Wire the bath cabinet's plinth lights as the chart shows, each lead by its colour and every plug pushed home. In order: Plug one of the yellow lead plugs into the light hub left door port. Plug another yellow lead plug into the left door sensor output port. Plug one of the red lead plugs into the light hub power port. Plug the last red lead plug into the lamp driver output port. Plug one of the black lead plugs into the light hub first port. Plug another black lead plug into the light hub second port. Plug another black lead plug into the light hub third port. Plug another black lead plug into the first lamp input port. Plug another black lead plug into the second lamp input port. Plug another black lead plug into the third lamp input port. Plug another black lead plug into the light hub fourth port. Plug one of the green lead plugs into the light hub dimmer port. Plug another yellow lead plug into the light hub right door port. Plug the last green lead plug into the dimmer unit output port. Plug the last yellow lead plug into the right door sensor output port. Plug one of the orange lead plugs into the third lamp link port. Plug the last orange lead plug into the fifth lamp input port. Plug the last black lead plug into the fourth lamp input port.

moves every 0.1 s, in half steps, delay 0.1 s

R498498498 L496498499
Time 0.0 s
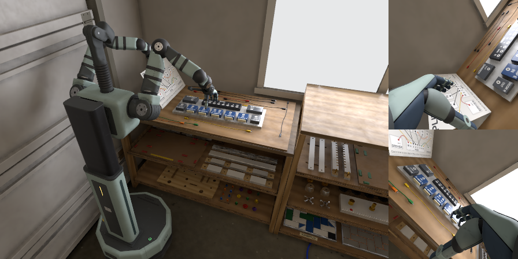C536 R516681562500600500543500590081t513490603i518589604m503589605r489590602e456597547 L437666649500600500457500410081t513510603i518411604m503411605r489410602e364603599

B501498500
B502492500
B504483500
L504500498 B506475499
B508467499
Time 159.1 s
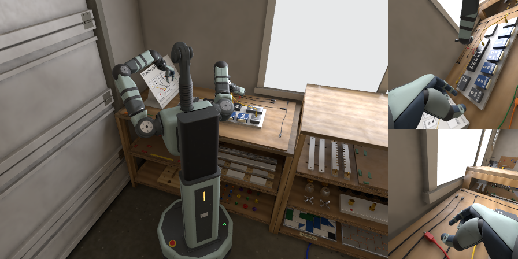C536 R581731682517576562596500473011t513523604i513556605m505537562r492534555e535650610 L456674625500600499441500419013t513479604i513443605m505463562r491466555e405626545

R498512516507508505500t500499500i500501500m500500501r500500501
R499516520509510507500m500500501r500500501
R501522522509512509500t500498501
R501526520511512509500
R500526518511510507500
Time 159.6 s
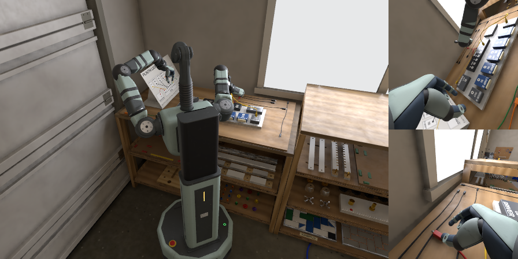C536 R581736688519573566593508464011t513523604i513555605m505537563r492534556e536657613 L456674625500600499441499419013t513479604i513443605m505463562r491466555e405626545

R500528516509508505500
R500528514504506503500
R501526510
R503522508
R502514504
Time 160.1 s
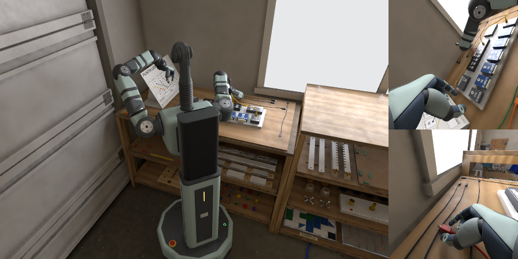C536 R582743693520570568591513460011t513522605i513556605m505537563r492534556e535668616 L456674625500600499441499419013t513479604i513443605m505463562r491466555e405626545

R500504500502500500500
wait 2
Ri499501501
R500500498t500505500i499498501
R502500498t500506500i500496500
R502502500t500506500i500494500
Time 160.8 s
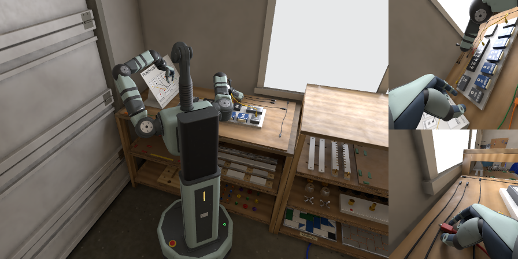C536 R582745693520570569591513460010t513523605i513555606m505537563r492534556e535671616 L456674625500600499441500419013t513479604i513443605m505463562r491466555e405626545

Rt500505500i501493500
Rt500505500
Rt500505498i500496498m500500499
Rt501511496i501491496m500500497r500500498
Rt501517493i502484493
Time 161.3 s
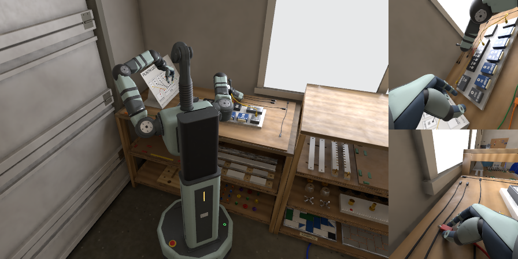C536 R582745693520570569591513460002t513528605i514550606m505537563r492534556e535671617 L456674625500600499441500419013t513479604i513443605m505463562r491466555e405626545

Ri503484493m500500497r500500497
Rt501517494i503483493m500500497
Rt502516494r500500498
Rt501515495i502485495m500500497r500500498
Rt502516494i503484494r500500498
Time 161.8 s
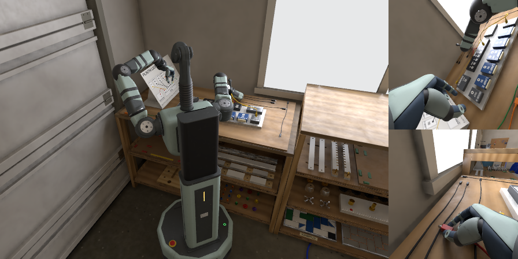C536 R582745694520570569591513460000t513530604i513549605m505537558r492534552e535671617 L456674625500600499441499419013t513479604i513443605m505463562r491466555e405626545

R499494496m500500497r500500498
R501486496i503484493r500500498
R505470491t502514495i502486494m500500498r500500498
R506458485500500500500t501509497i501491497m500500498r500501498
R508448481494498501500t501507498i501493498m500501498
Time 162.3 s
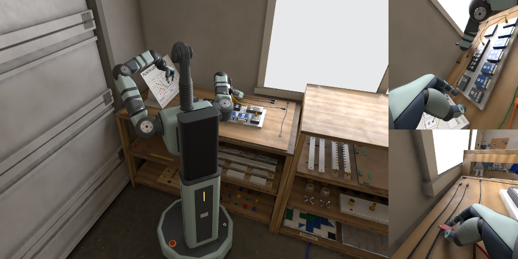C536 R583742693520570569591514460001t513530604i514549605m505537555r492534549e536668616 L456674625500600499441499419013t513479604i513443605m505463562r491466555e405626545

R512446480488496502500r500501499
R517444478482496502500i501492497r500501499
R523448475480496505500
R529452472480496505500
R529458472480496503500
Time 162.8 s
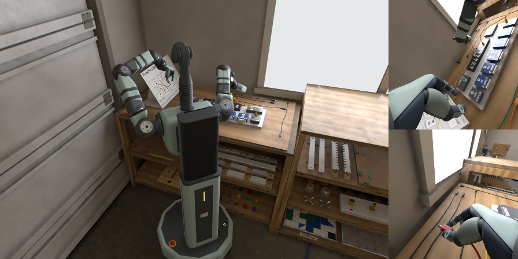C536 R587728687516579559592511461002t513529604i514549605m505538553r492536547e541653611 L456674625500600499441499419013t513479604i513443605m505463562r491466555e405626545

R525460473478494503500
R523462473476494503500
R522462469474494503500
R524464467474494503500
R526468464474494505500
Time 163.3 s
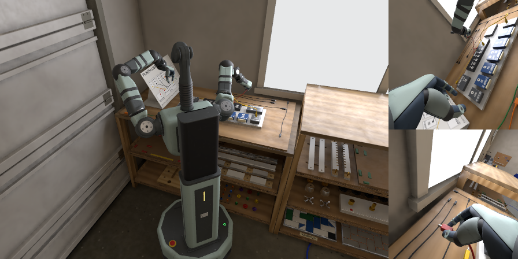C536 R594720680511589544593506464002t513529605i513549605m505538553r492536547e543648608 L456674625500600499441499419013t513479604i513443605m505463562r491466555e405626545

R526470464474494505500
R526474464474492503500
R524478467476492503500
R521484471478496503500
R517488476484498502500
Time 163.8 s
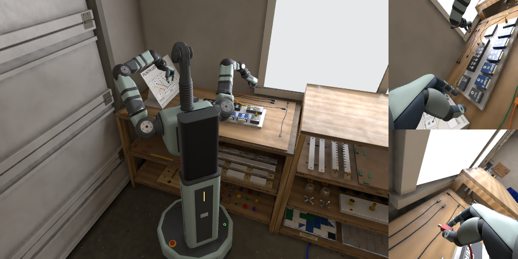C536 R600713671505597522595502469002t513529605i513549605m505538553r492536547e544645606 L456674625500600499441499419013t513479604i513443605m505463562r491466555e405626545

R510490483490498501500
R505494489
hold
hold
hold
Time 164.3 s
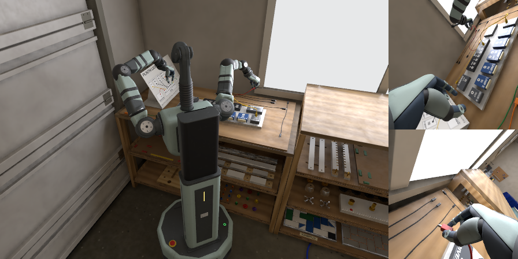C536 R603712667503599514595501470002t513529605i513549605m505538553r492536547e545645607 L456674625500600499441499419013t513479604i513443605m505463562r491466555e405626545

hold
hold
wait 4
R501486496500494498500
R503472492498486498500
R506458487496478499500
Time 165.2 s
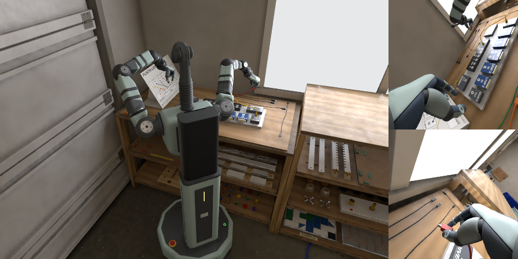C536 R603711668503599514596501472002t513529605i513549605m505538553r492536547e545645606 L456674625500600499441499419013t513479604i513443605m505463562r491466555e405626545

R508448485496474497500
R508444485496472497500e491462473
R506446485494468497500
R504458487493466495500
R503470490496466497500
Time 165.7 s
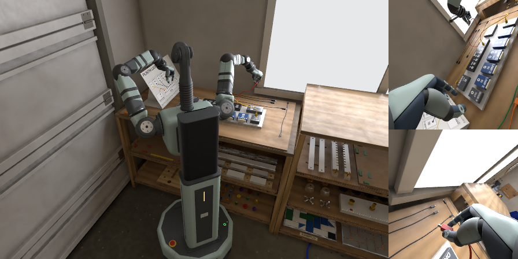C536 R605698664503599510600498496002t513529605i513549605m505538553r492536547e544634599 L456674625500600499441500419013t513479604i513443605m505463562r491466555e405626545

R503482490498468496500
R501488492499468496500
R501490492500466498500
R501490494498466498500
R501492494498466498500
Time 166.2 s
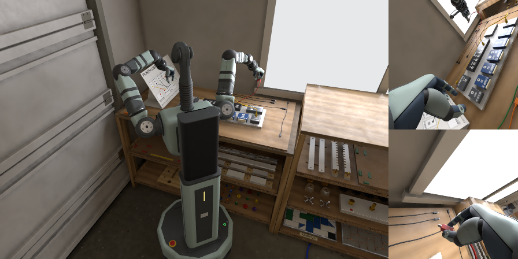C536 R606694663503600508596494527002t513529605i513549605m505538553r492536547e546627591 L456674625500600499441499419013t513479604i513443605m505463562r491466555e405626545

R501492494499466496500
R501490492500466498500
R501490492500466498500
R501492492500468498500
R499494494500468498500
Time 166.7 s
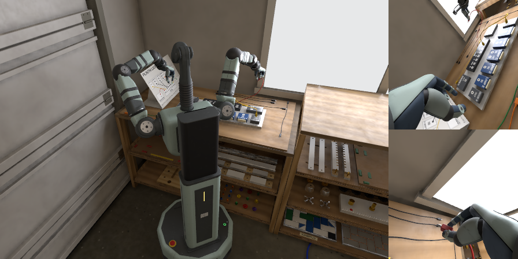C536 R607692661503600508583493556002t513529605i513549605m505538553r492536547e551622584 L456674625500600499441499419013t513479604i513443605m505463562r491466555e405626545

R499496494499466496500
R499496494499466496500e515496488
R497496494500468498500e507498495
R497496494500468498500e506500497
R497496492500466498500e506502499
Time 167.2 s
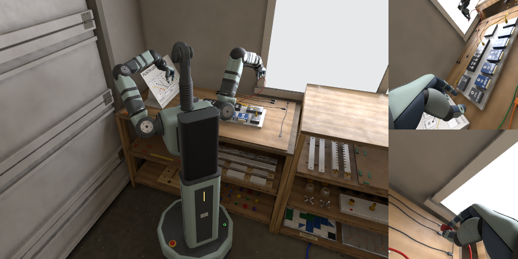C536 R607691661503600508562492578002t513529605i513549605m505538553r492536547e555621579 L456674625500600499441499419013t513479604i513443605m505463562r491466555e405626545

R497498492499466496500
R497498494501466496500e509506505
R497498494502466498500e509508509
R497498492500466498500e511510509
R497498492499468496500e515510508
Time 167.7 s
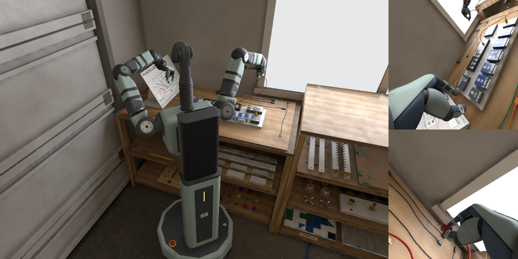C536 R606691660504599509531490594002t513529605i513549605m505538553r492536547e557622579 L456674625500600499441500419013t513479604i513443605m505463562r491466555e405626545

R495498493501468496500e515512510
R495498493502466498500e516514512
R495498493502466498500
R493498493501466496500
R493498493501466496500e525518505
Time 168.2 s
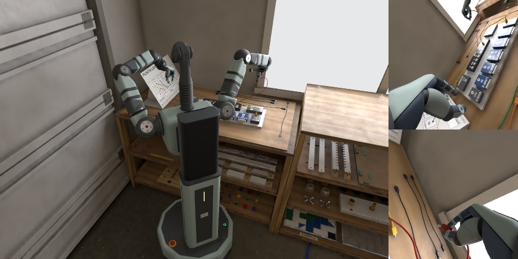C536 R605691659504599511504489599002t513529605i514549605m505538553r492536547e561624581 L456674625500600499441500419013t513479604i513443605m505463562r491466555e405626545

R493498493500468498500
R493498493500468498500e526524513
R493498493501466496500
R493500493501466496500
R491498493502468498500
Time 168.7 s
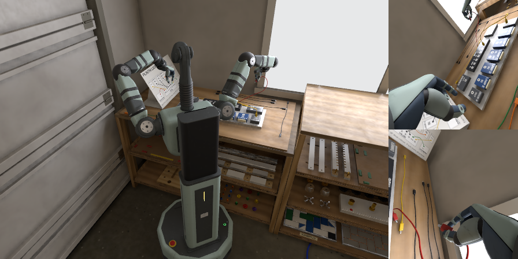C536 R604691657504599513473489596002t513529605i514549605m505538553r492536547e568629582 L456674625500600499441500419013t513479604i513443605m505463562r491466555e405626545

R491498491501468496500
R491498491501466494500
R489500491503466496500
R489502491505466495500
R489502491505468493500
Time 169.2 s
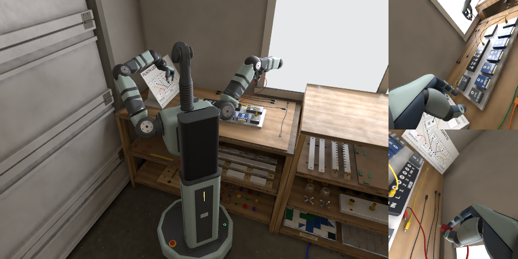C536 R602692656504599515444489582002t513529605i514549605m505538553r492536547e576634581 L456674625500600499441500419013t513479604i513443605m505463562r491466555e405626545

R487502492503468494500
R485504492503468496500
R487504492505468495500
R487506492505468493500
R485506492505468493500e520524499
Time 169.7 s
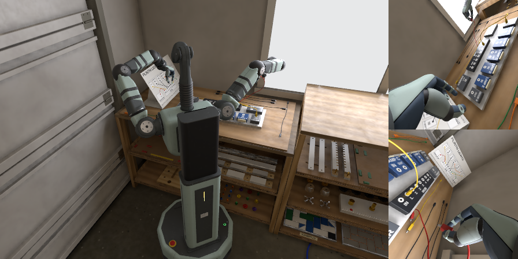C536 R599693655503598521422490561002t513529605i514549605m505538553r492536547e582641582 L456674625500600499441500419013t513479604i513443605m505463562r491466555e405626545

R483508490505468495500
R481510490503468496500e518522498
R483510490503468494500
R483506490503472496500
R487504492503478496500
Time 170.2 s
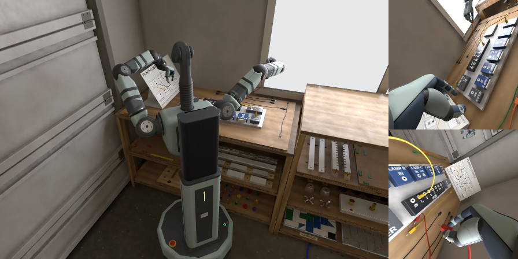C536 R595696654502597525407493535002t513529605i514549605m505538553r492536547e586646581 L456674625500600499441500419013t513479604i513443605m505463562r491466555e405626545

R491502493503484496500
R495500495502490498500
hold
hold
hold
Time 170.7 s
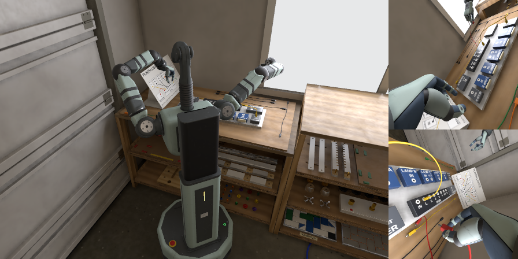C536 R593697653501596527403495522002t513529605i514549605m505538553r492536547e588649582 L456674625500600499441499419013t513479604i513443605m505463562r491466555e405626545

hold
hold
R496498497
R493498495
hold
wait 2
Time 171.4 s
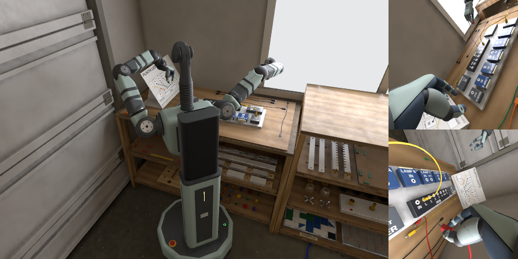C536 R592697653501596527403495522002t513529605i514549605m505538553r492536547e587649582 L456674625500600499441500419013t513479604i513443605m505463562r491466555e405626545

R496492497504498499500e497492494
R492488497508496499500
R488482498514494496500e487474492
R488480498517492494500
R487476496519490494500e484466488
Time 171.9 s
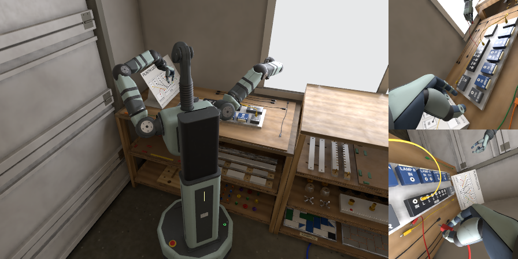C536 R591694653502594534402495519002t513529605i514549605m505538553r492536547e586645581 L456674625500600499441499419013t513479604i513443605m505463562r491466555e405626545

R485476496522490495500
R485474496522490495500
R483474496521490493500
R484474498521490493500
R484476498522490495500e486480488
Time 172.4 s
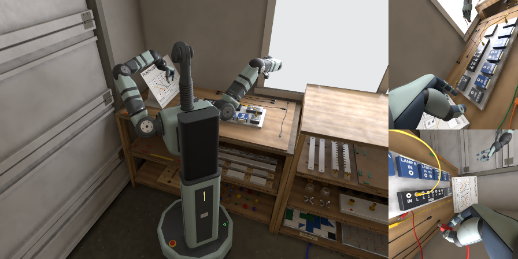C536 R587687654503584554400498508002t513529605i514549605m505538553r492536547e579634578 L456674625500600499441499419013t513479604i513443605m505463562r491466555e405626545

R483474496522488495500
R483474494521488493500e490482483
R485476494519490494500
R485480494518492496500
R487484496516492496500
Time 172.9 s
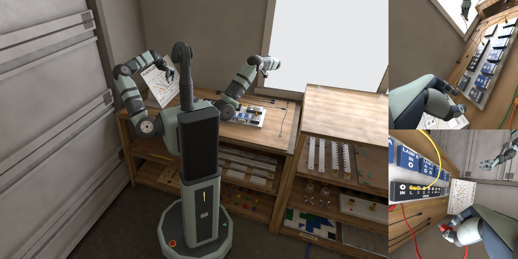C536 R583681654501573568400503498002t513529605i514549605m505538553r492536547e576629573 L456674625500600499441500419013t513479604i513443605m505463562r491466555e405626545

R492488497512494496500
R496492499
hold
hold
hold
hold
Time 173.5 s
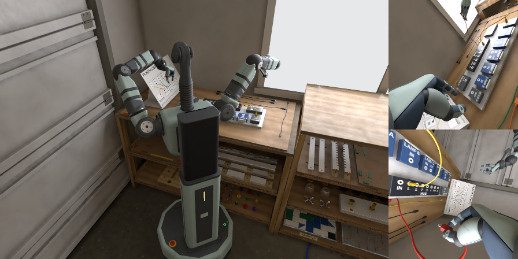C536 R582679654500569572400504496002t513529605i514549605m505538553r492536547e575628573 L456674625500600499441499419013t513479604i513443605m505463562r491466555e405626545

hold
hold
hold
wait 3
R499494496 L499496496
R499482496e501486504 L499484496e502484504
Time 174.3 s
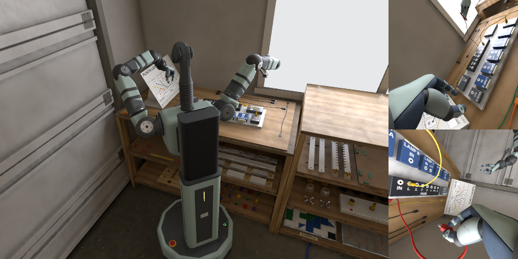C536 R582679654500569572400504496002t513529605i514549605m505538553r492536547e575628573 L456674625500600499441499419013t513479604i513443605m505463562r491466555e405626545

R498466496e501468504 L500466498e502466504
R498452496e500458502 L498452498e502456504
R498444496e502458500 L498446496e504454501
R499448496e502460500 L499450496e504456501
R500454498e502462502 L499456496e502458504
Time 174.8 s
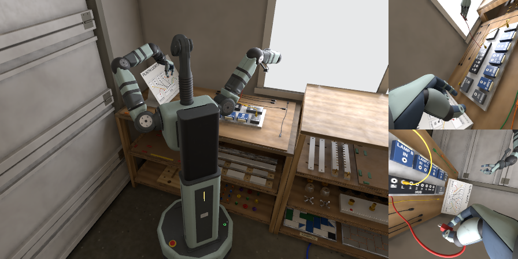C536 R582667654500569572400504496002t513529605i514549605m505538553r492536547e575617573 L456662625500600500441500419013t513479604i513443605m505463562r491466555e406615545

R500460498e501462504 L500462498e501460504
R498474498e499466506 L498474498e497468506
R498488496
L498498496
hold
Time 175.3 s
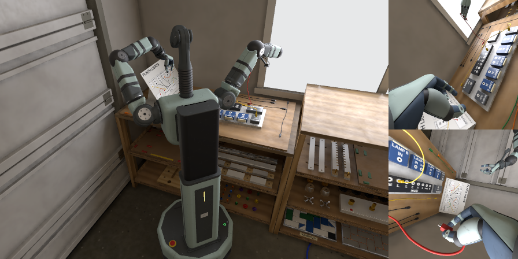C536 R582662654500569572400504496002t513529605i514549605m505538553r492536547e575610573 L456657625500600499441499419013t513479604i513443605m505463562r491466555e405609545

hold
hold
hold
hold
hold
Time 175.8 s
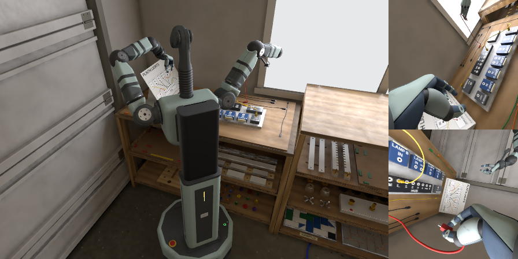C536 R582662654500569572400504496002t513529605i514549605m505538553r492536547e575611573 L456656625500600499441499419013t513479604i513443605m505463562r491466555e405609545

hold
hold
hold
hold
hold
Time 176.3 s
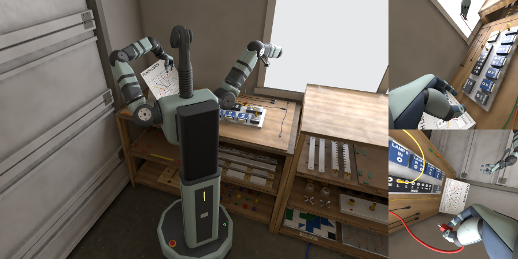C536 R582662654500569572400504496002t513529605i514549605m505538553r492536547e575611573 L456656625500600499441499419013t513479604i513443605m505463562r491466555e405609545

hold
hold
hold
hold
hold
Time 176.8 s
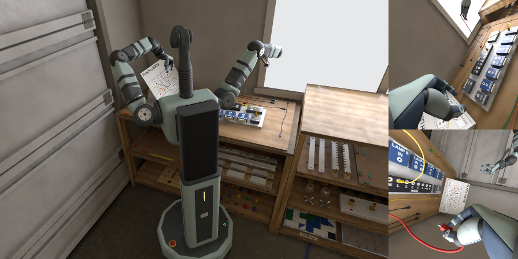C536 R582662654500569572400504496002t513529605i514549605m505538553r492536547e575611573 L456656625500600499441499419013t513479604i513443605m505463562r491466555e405609545

hold
hold
hold
hold
hold
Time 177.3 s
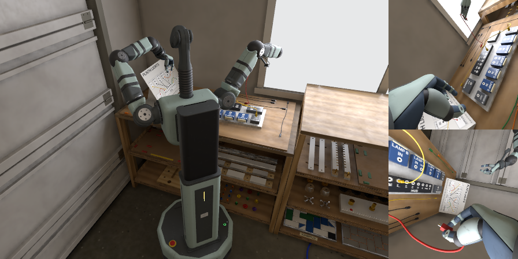C536 R582662654500569572400504496002t513529605i514549605m505538553r492536547e575611573 L456656625500600499441499419013t513479604i513443605m505463562r491466555e405609545

hold
hold
hold
hold
hold
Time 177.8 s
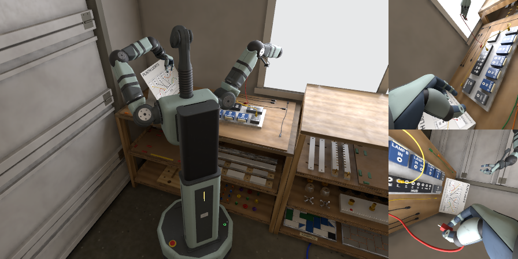C536 R582662654500569572400504496002t513529605i514549605m505538553r492536547e575611573 L456656625500600499441499419013t513479604i513443605m505463562r491466555e405609545

hold
hold
R502498512
R506500530
R512508545t500508497i501493498m500500501
R515514553
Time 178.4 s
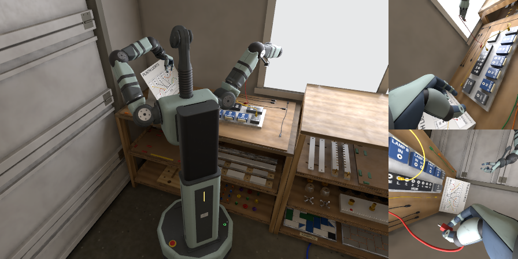C536 R583662659500569572400504496002t513529605i514549605m505538553r492536547e577613575 L456656625500600500441500419013t513479604i513443605m505463562r491466555e405609545

R511520541502500502500
R505526524t500508497i501491497
R499536506t500507498i501492497m500500499
R494546497
R493560493
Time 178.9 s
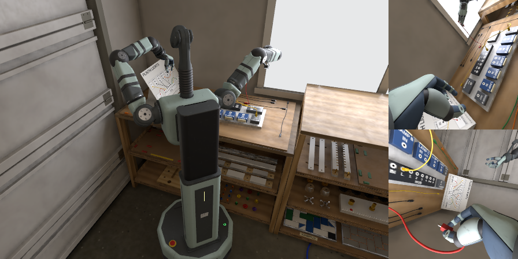C536 R585670667499569572400504496002t513529604i513549605m505538553r492536547e581623581 L457656625500600499441500419013t513479604i513443605m505463562r491466555e405609545

R495568495t500508498i501493498
R495568495
R495562493
R492556487
R490552481
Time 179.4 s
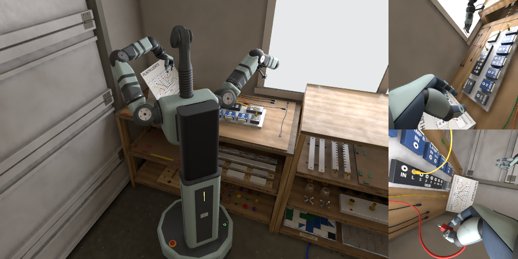C536 R584688666499569573400504496002t513530604i513550605m505538553r492536547e580626586 L457656625500600499441499419013t513479604i513443605m505463562r491466555e405609545

R485552474
R482554466
R479552462
R479550460
R479546460e499502504
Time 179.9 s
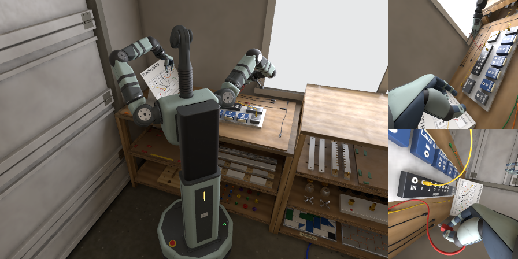C536 R579704658500569573400504496002t513530604i513550605m505538553r492536547e577626590 L456656625500600499441499419013t513479604i513443605m505463562r491466555e405609545

R481544460e507500493
R476540457
R472536455
R472536453
R474540455
